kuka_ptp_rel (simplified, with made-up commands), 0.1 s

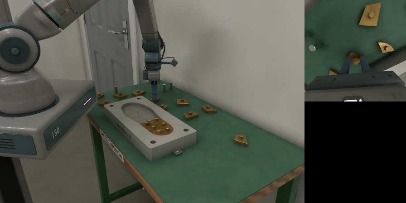R joints -39 54 25 102 -38 33 74, 337 430 807, 0 0 -100, 23 -97 0, 30. Torso joints 560. Base. Camera 531 -580 1231, -18 90 -40, 98 18 -4

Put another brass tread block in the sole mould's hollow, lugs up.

GRIP(1.2)
